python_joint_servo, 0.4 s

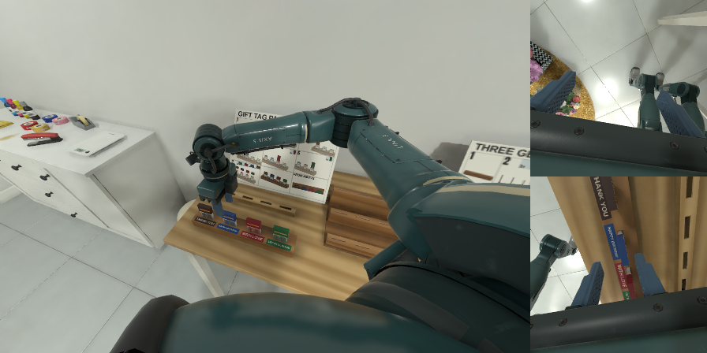R joints 88 30 -94 101 -92 85 28, 443 -88 137, 0 0 -100, 68 -73 0, 43. L joints 84 85 -76 120 94 -97 36, 351 378 212, 0 0 -100, 0 -100 0, 110. Torso joints 386. Base. Head -28 42. Camera 102 -40 541, 66 -35 -67, -47 -88 0
right.servo_j([1.543, 0.520, -1.649, 1.763, -1.611, 1.481, 0.493])
right.gripper.move(0.043)
left.servo_j([1.466, 1.479, -1.328, 2.099, 1.634, -1.693, 0.623])
left.gripper.move(0.110)
torso.move(0.386)
base.move(0.000, 0.000, 0.000)
head.move(-0.490, 0.734)

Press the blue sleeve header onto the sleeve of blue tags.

right.servo_j([1.608, 0.453, -1.617, 1.786, -1.545, 1.534, 0.436])
right.gripper.move(0.097)
left.servo_j([1.467, 1.480, -1.327, 2.099, 1.635, -1.693, 0.622])
torso.move(0.387)
